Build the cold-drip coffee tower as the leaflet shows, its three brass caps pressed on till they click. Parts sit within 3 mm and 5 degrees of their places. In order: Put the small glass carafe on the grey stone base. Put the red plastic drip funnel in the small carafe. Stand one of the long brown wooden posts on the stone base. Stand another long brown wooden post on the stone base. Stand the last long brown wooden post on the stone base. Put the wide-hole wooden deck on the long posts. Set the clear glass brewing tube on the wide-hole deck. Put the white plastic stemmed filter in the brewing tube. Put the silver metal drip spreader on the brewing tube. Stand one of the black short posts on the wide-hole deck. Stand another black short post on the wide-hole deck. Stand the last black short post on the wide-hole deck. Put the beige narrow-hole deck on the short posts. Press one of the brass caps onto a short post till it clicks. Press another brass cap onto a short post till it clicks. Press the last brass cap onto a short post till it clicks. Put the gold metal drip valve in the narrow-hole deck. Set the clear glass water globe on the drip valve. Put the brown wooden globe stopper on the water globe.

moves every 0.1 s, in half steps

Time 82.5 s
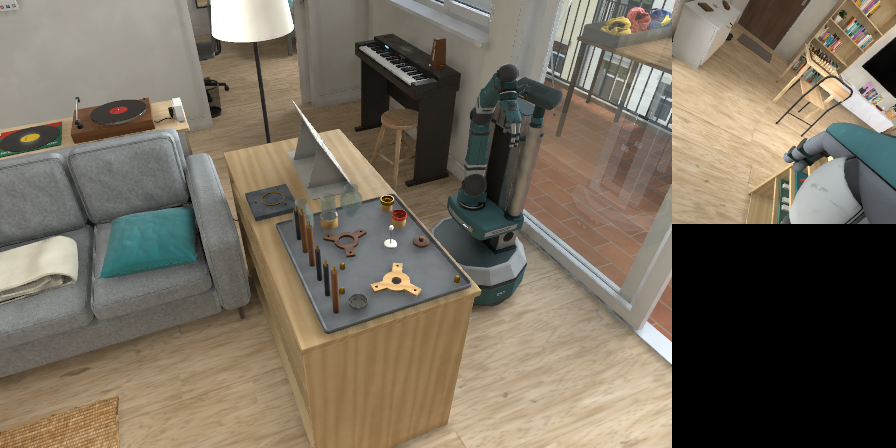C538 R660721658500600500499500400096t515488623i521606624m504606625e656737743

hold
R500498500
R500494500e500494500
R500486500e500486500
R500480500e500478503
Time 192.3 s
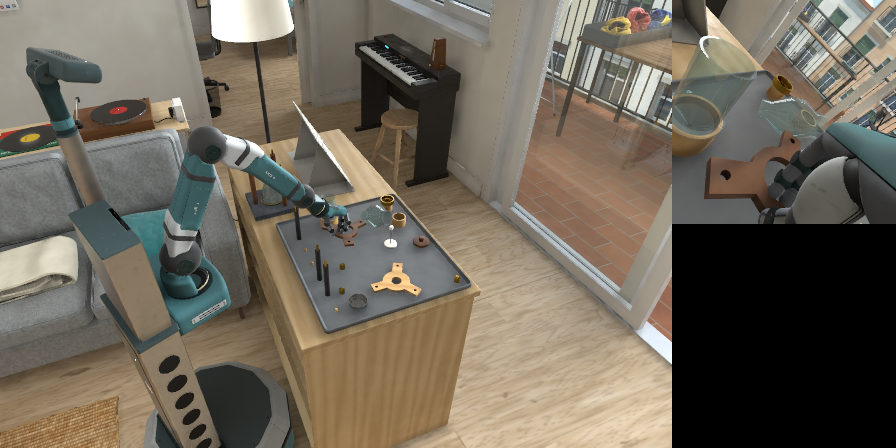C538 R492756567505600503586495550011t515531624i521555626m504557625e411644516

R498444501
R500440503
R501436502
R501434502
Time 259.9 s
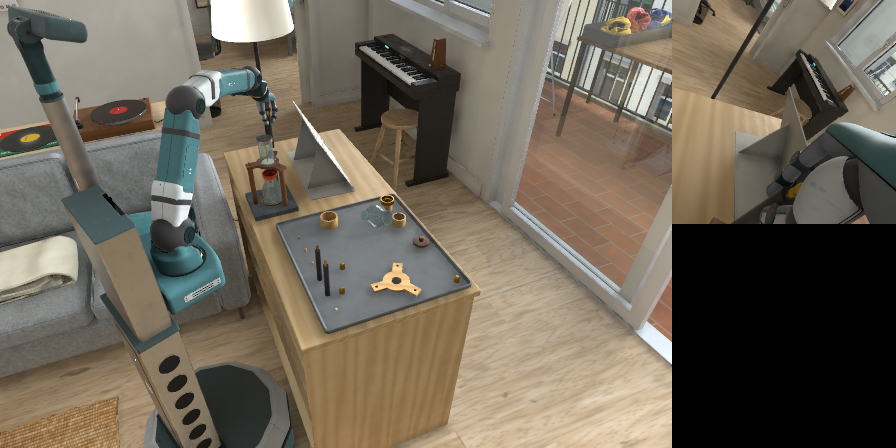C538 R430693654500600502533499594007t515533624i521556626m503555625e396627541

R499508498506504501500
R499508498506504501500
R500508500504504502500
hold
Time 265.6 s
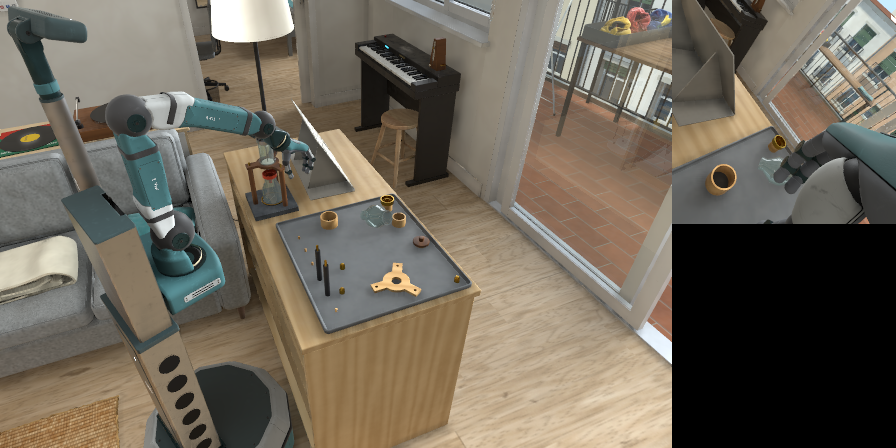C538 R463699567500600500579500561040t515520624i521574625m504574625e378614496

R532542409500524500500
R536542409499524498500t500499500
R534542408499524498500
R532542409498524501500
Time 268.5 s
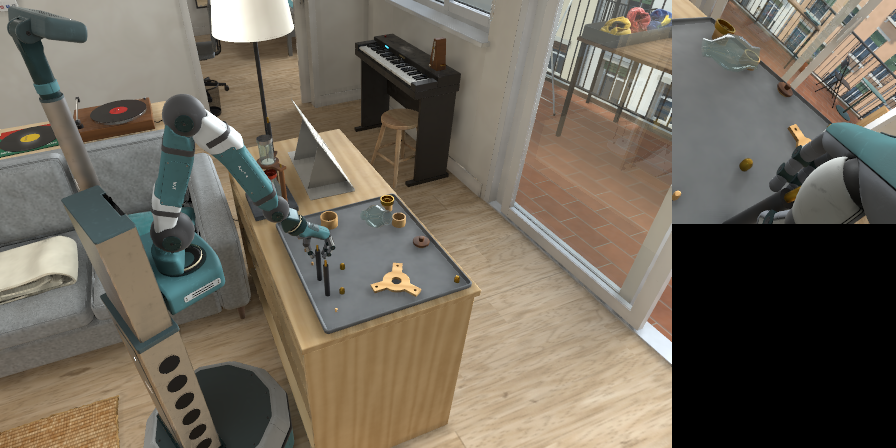C538 R477746525500600500597500523018t515529624i521562625m504562626e407618504

Rt500505500i500495500m500494500
Rt500505500i500495500m500494500
Rt500505500i500494500m500494500
Rt500500499i500500499m500494500
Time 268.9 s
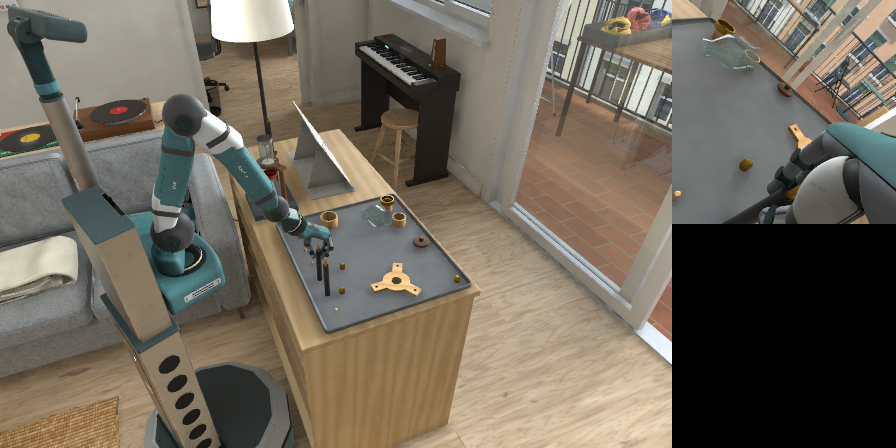C538 R477746525500600500597500523010t515532625i522558626m504556626e406618504

Rt500506498i499496498m500498498
Rt501514496i499493497m501498498
Rt502519494i499490497m501497497
Rt501514496i500491497
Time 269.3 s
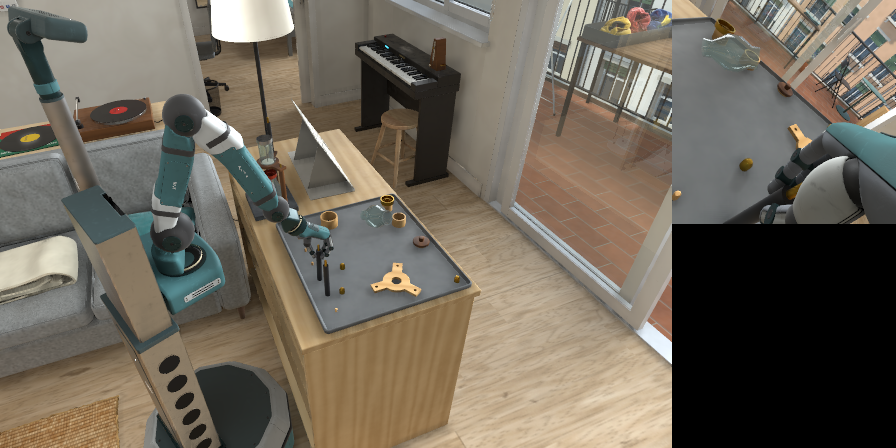C538 R477746525500600500597500523008t515534624i521558626m504556626e407618504

R500498500
R500488500
R500474500
R499458498
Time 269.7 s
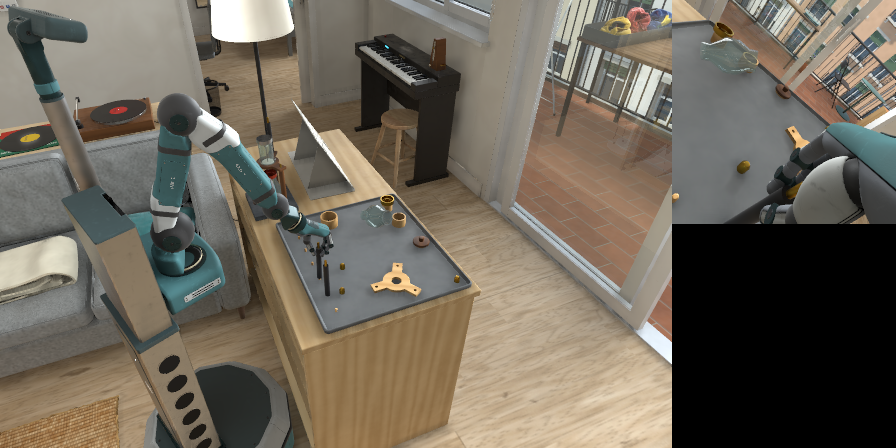C538 R477743525500600500597500523008t515534624i522558625m504556625e404617504

R499446498
R500430503
R497420509500498500500
R487416526500492500500
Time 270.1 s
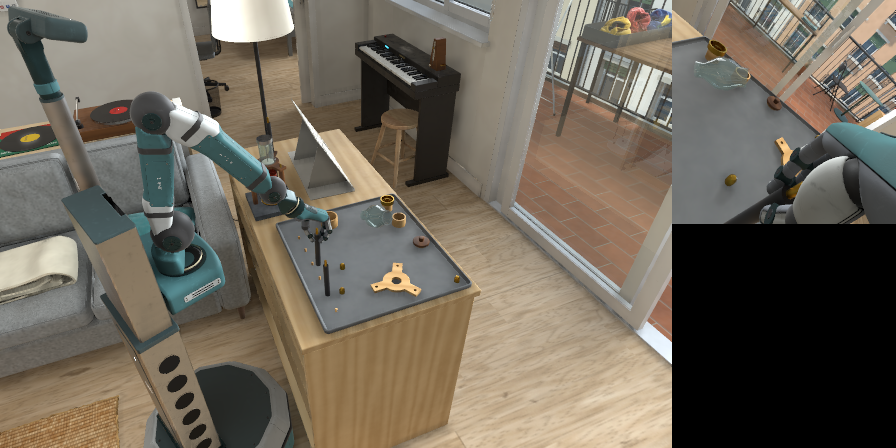C538 R476728526500600500597500524008t515534624i522558625m504556625e390614501

R476422546500486500500
R468436566500480500500t501514496
R465450578501476502500t501515495i498490496m500495497
R461458588500472503500t502517494i498488496m500494497
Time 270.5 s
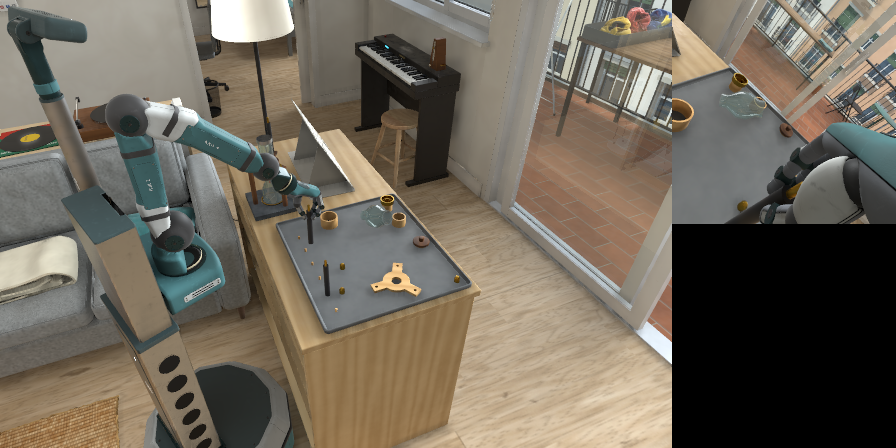C538 R470716539500600500592500538008t515534624i521558625m504556625e378614497

R461458591501472502500t502518494
R461458591501472502500
R460460589501474502500
R458462590501474502500
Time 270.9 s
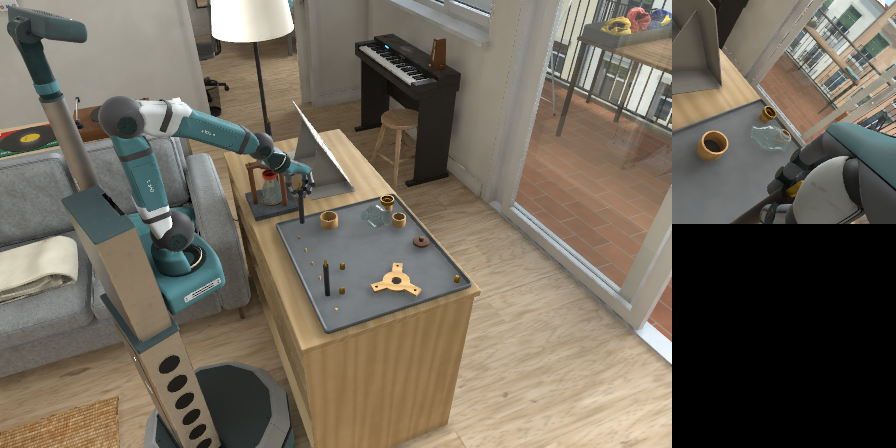C538 R463707556500600499583500555008t515534624i521558626m504556625e375614495

R453462589502474499500
R447462585502474499500
R444462583501474502500
R436466583501474502500
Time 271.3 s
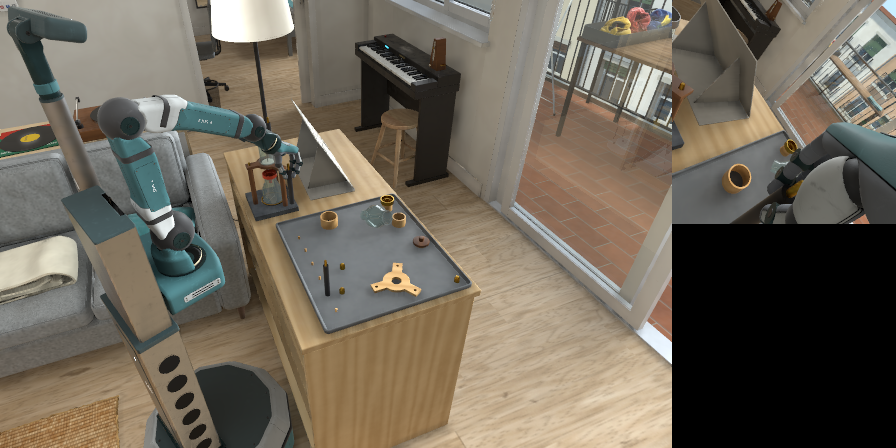C538 R453699572500600499572500570008t515534624i521558626m504556625e375614493

R429472584501472502500
R424476580501472502500
R423478575501474502500
R425474574503474500500
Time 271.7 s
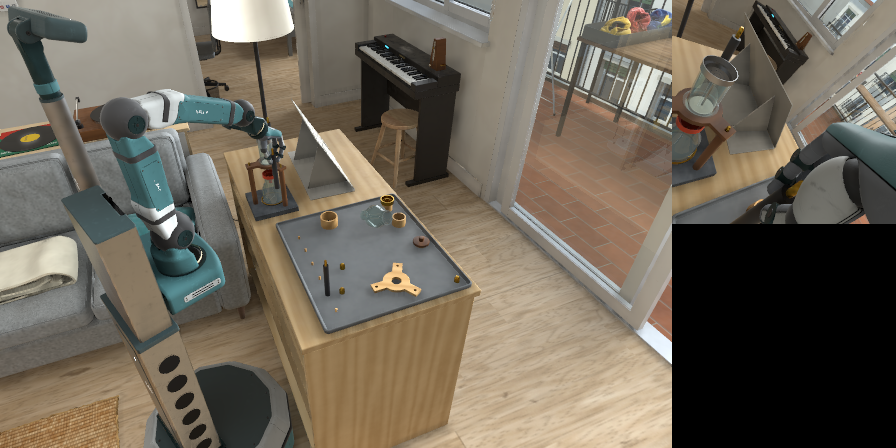C538 R439694587500600499557500582007t515534624i521558626m504556625e377614493

R425474574501474502500
R425474574501474502500
R426476576501476502500
R428476579501476502500
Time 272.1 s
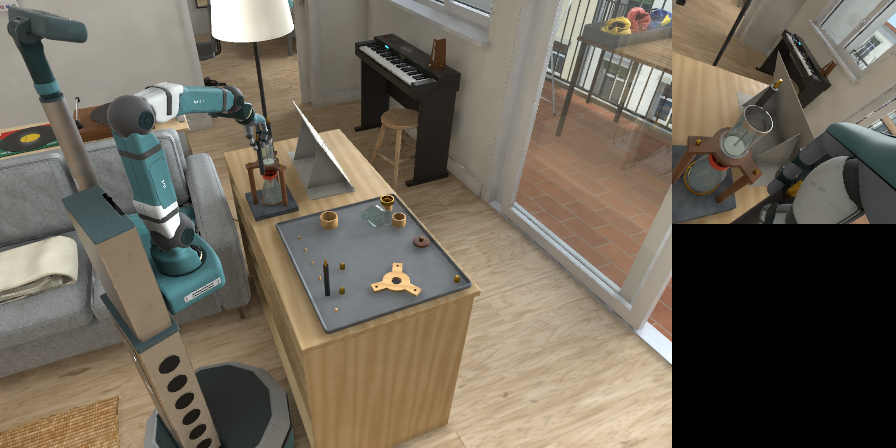C538 R426688601500600500542500591007t516534624i521558626m504556625e380614495

R432480581501478502500
R440484588501480502500
R446490594501482502500
R455496593501486502500
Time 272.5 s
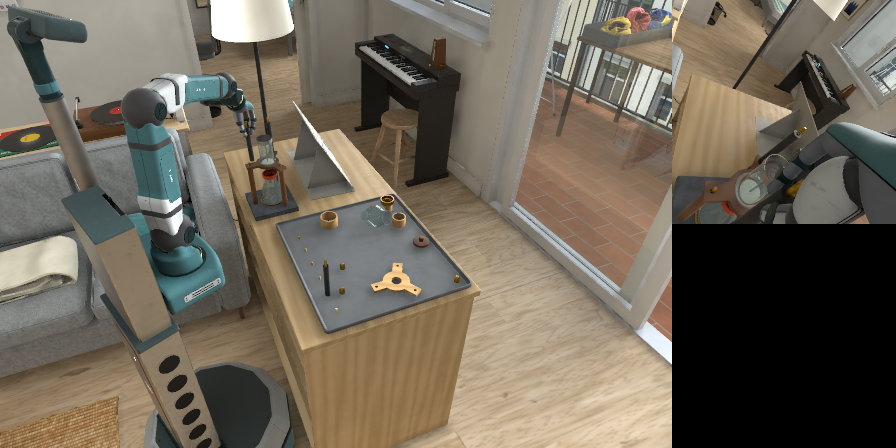C538 R415685619500600499529501596007t516534624i521558626m504556625e383614506

R462504582503488500500t501517494i499487495
R472520561503492500500
R480536538
R489538520501498502500
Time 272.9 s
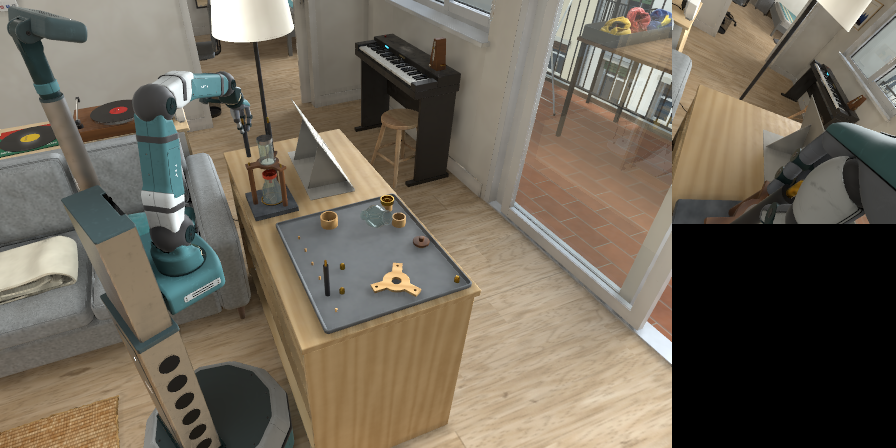C538 R411690630500600500525500597007t515534624i521558626m504556625e386616517

R495530506500498500500
R498516501
hold
hold
hold
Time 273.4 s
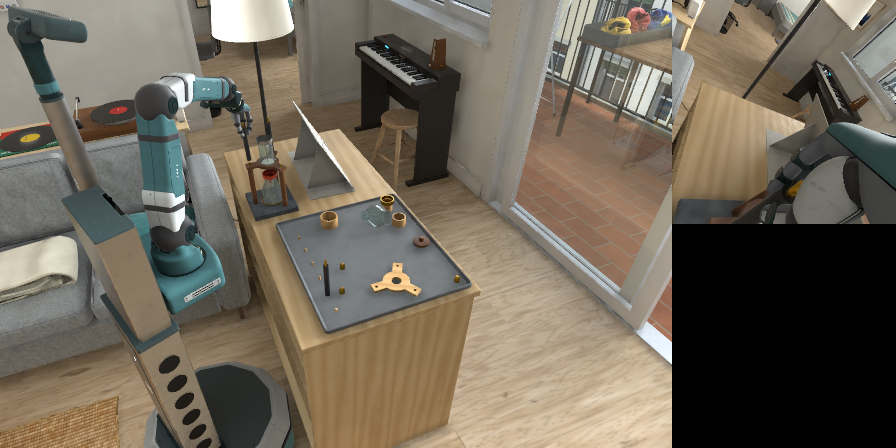C538 R410692630500600500524500597007t515534624i521558626m504556625e386616519

R499502498503502500500
R500504497507504503500
R500506497507506503500
R500506497505506504500
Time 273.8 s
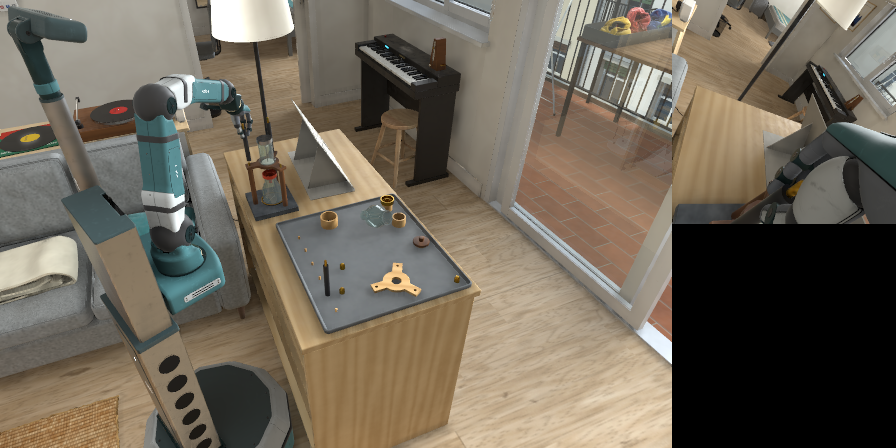C538 R410693630499600503527497596007t515534624i521558626m504556625e386616518

R500506497505506504500
R500506497507506503500
hold
hold
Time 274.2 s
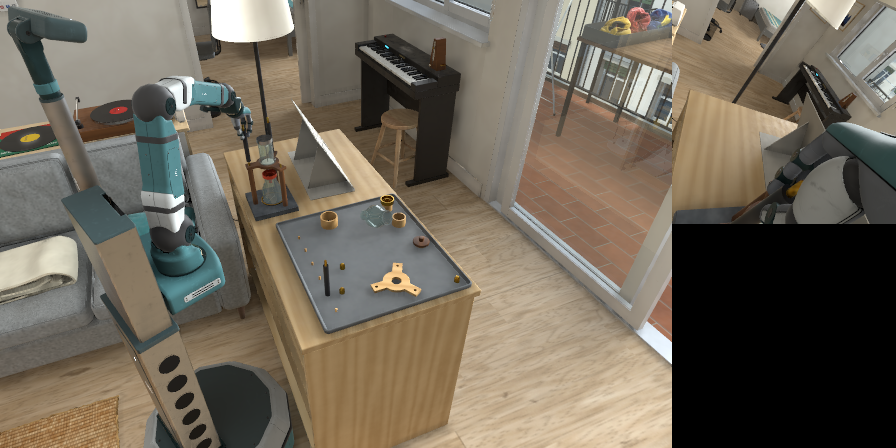C538 R410694630497600507530494595007t515534624i521558626m504556625e386616516

hold
R500504500
R500506500
R500508500
R502508499
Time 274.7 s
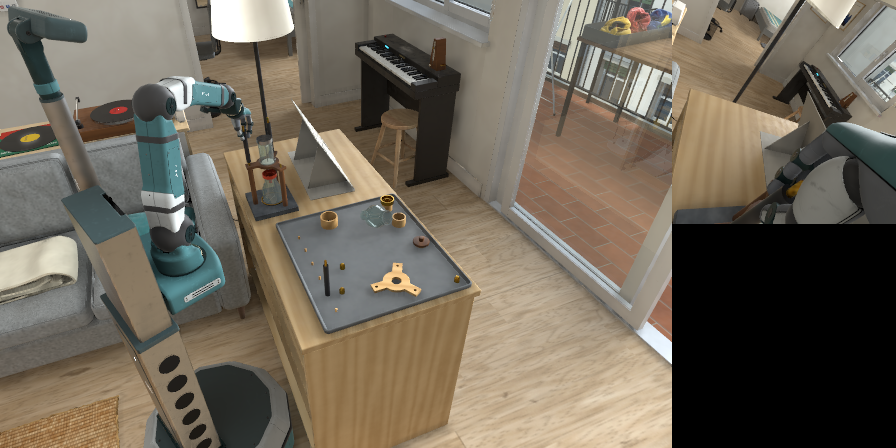C538 R410695630497600507530495595007t515534624i521558626m504556625e386616517

R502508499
R502508499t500517494m501495498
R500510500
R500508500
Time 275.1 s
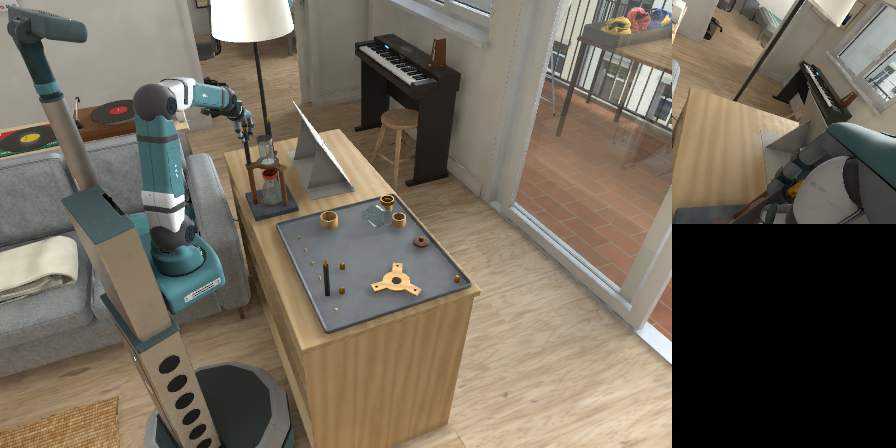C538 R410697630497600507530494595007t515535624i521558626m504556625e386616517

R499508498
R499508498
hold
hold
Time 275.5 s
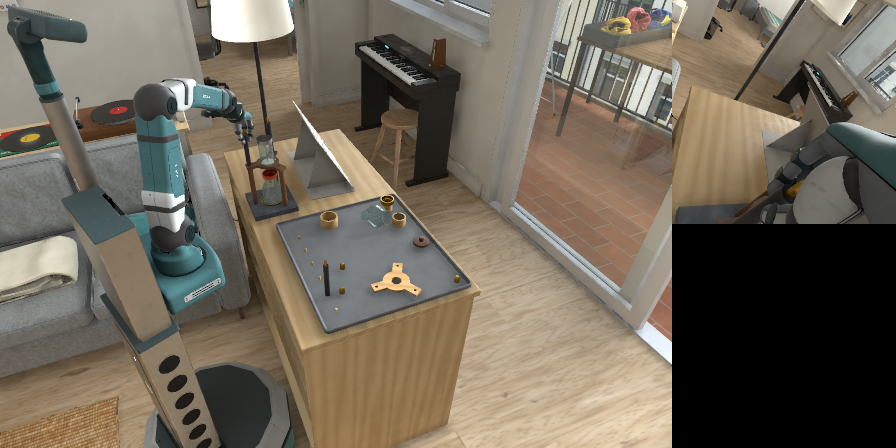C538 R410699630497600507530494595008t515534624i521558626m504556626e386616518

hold
Rt500508498i499493498m500497499
Rt500501500i500499500m500499500
Rt500498500i500502500m500502500
Rt500496500i500504500m500505500
Rt500490499i500511499m500509499
Rt500486500i500515499m500516500
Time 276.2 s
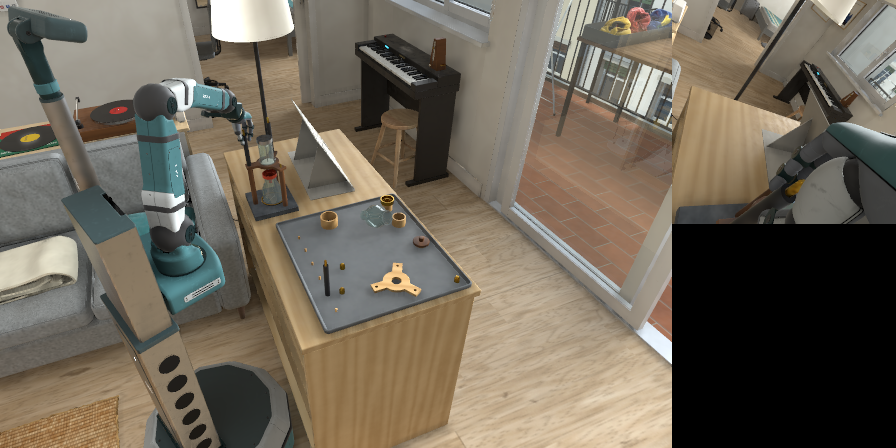C538 R410699630497600507530495595021t515527624i521565625m504563625e386616518

Rt500492500i500510500m500511500
Ri500504500
Rt500501500i500499500
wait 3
R502488499
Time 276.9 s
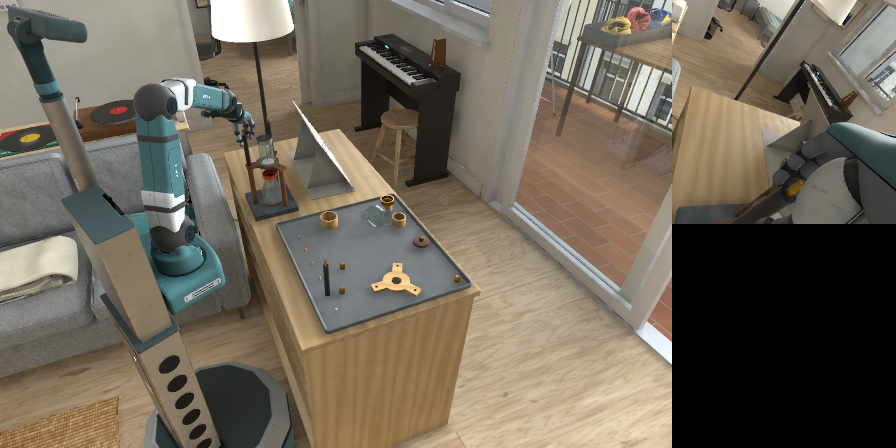C538 R410699630497600507530494595035t515522624i521572625m504572625e386616518

R500472497
R500456497
R500448500
R501436502
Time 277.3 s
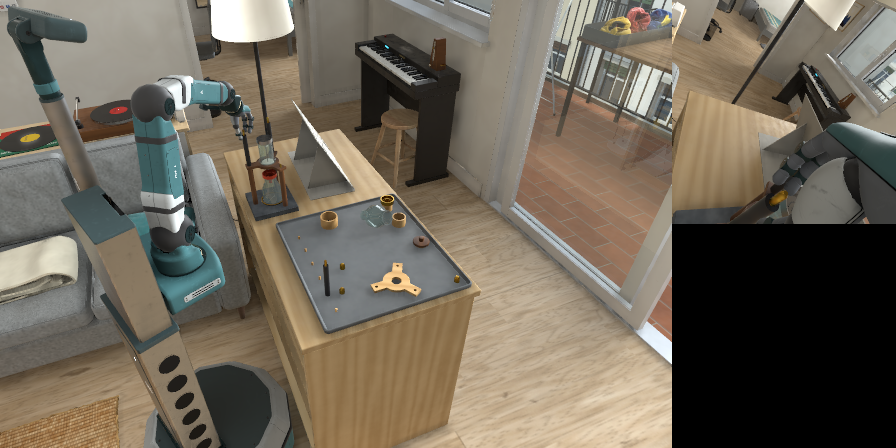C538 R410691629497600507530494595035t515522624i521572625m504572625e385615515

R505428497
R522442475497504500500
R543468450497510500500
R559494434497514500500
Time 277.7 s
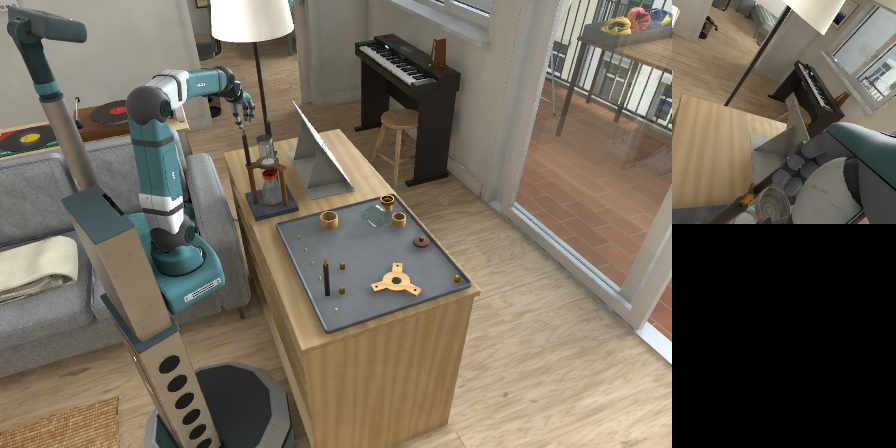C538 R414680625498600506533495594035t515522624i521572625m504572625e384614509

R563512427497516500500
R566520427496516498500
R568522430496518498500
R570522429496518498500
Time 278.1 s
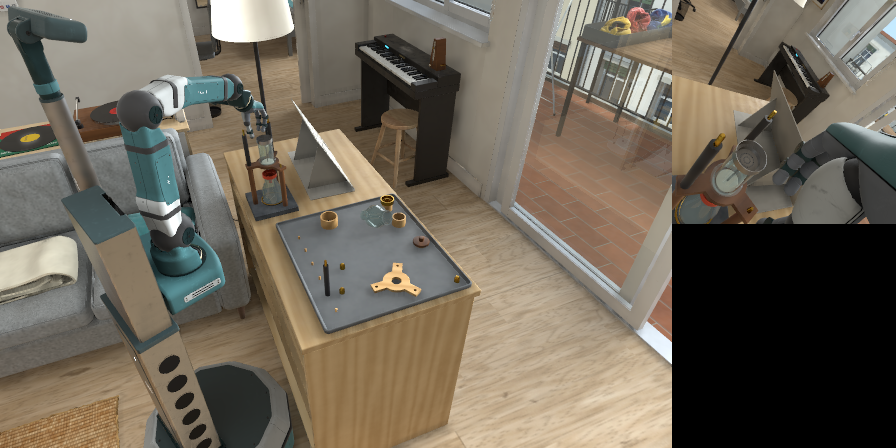C538 R427683610499600504544497590035t515522624i521572625m504572625e382614501

R569524428496520498500
R569524428494520499500
R569522428496520501500t500499500i500501500
R568522426497520500500
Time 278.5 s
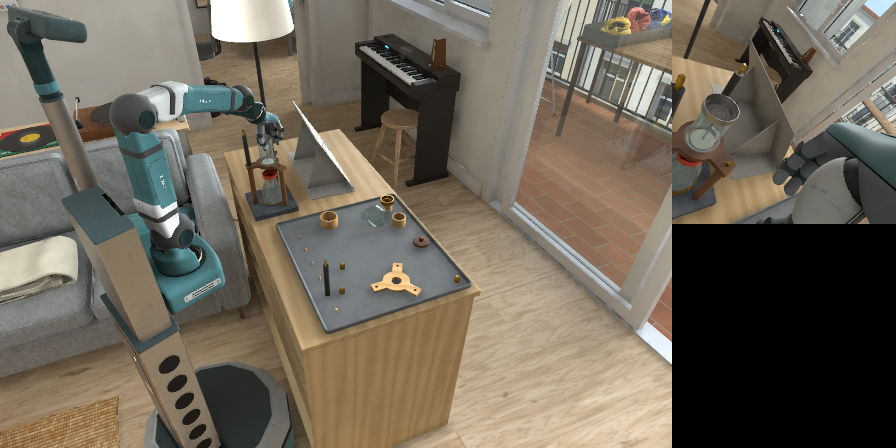C538 R440688596499600502556499583035t515522624i521572625m504572625e380614497

R565524423497522500500m500501500
R560526419497522500500
R556528419497522500500t500499500i500501500
R554528416497522500500m500501500
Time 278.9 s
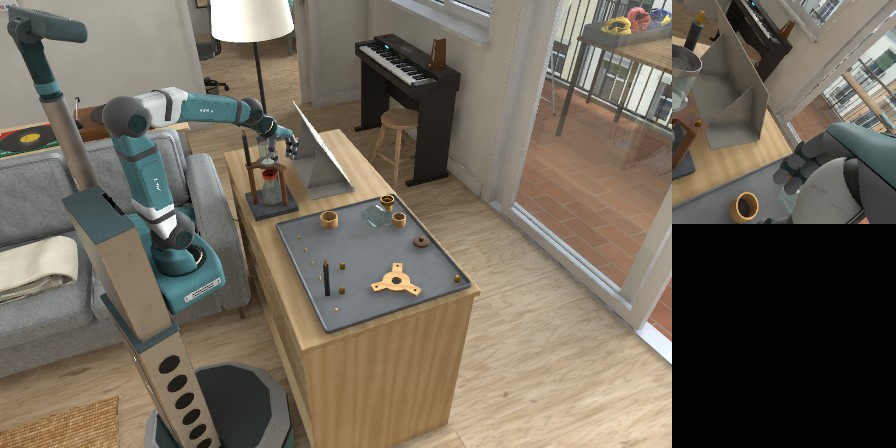C538 R451693580500600501568500573036t515521624i521573625m504573625e377614494

R550528414497524500500t500499500i500501500
R546530412499524498500
R543530411499524498500t500498500i500501500m500501500
R541532408499526498500
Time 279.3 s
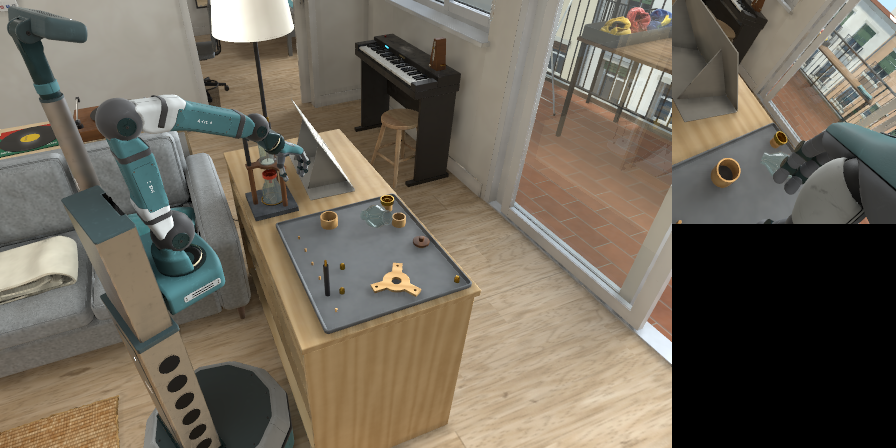C538 R459699563500600501580500560038t515520624i521574625m504574625e374614493

R541532408499526498500i500501500m500501500
R544532409499526498500
R544532409498526501500i500501500m500501500
R544532409498528501500
